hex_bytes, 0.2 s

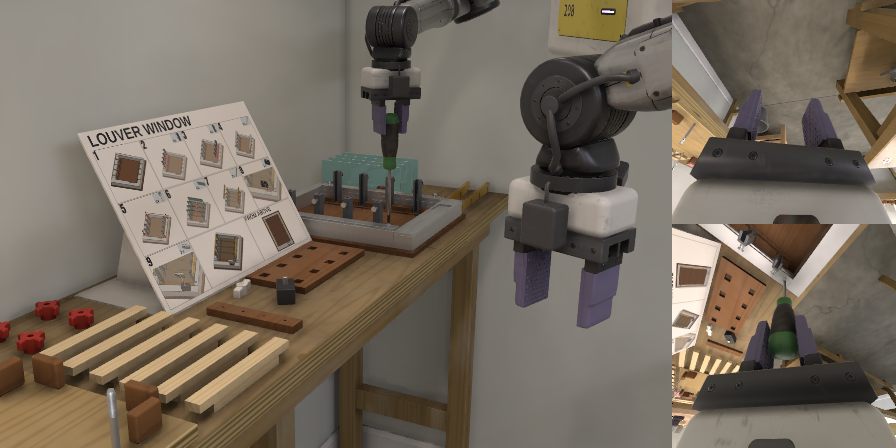R 97 220 1373, 0 100 0, 95 1 32, 29. L 198 253 626, 0 100 -1, 66 0 -75, 52. Base. Camera 453, 0 28 96, 100 0 0

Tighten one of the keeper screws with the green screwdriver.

7F07FA7FC7FC80876FFED800800800800800800731800800800
